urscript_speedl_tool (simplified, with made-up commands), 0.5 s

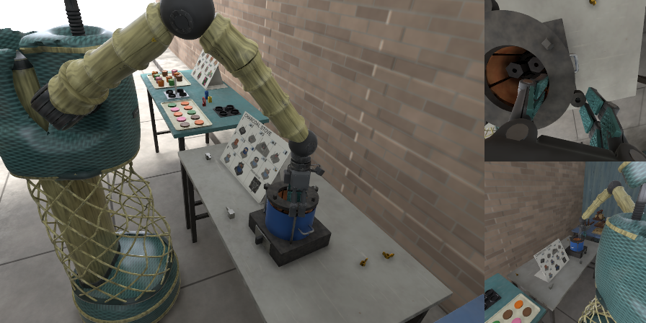R 204 664 768, 2 99 -11, -4 -11 -99, 67. Base. Camera 892, 2 54 84, 100 -3 0

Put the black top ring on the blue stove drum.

speedl(in_tool([0.000, 0.001, 0.037, 0.20, 0.00, 0.00]), a=5)
rq_move(139)
set_base([0.000, 0.000, 0.000])
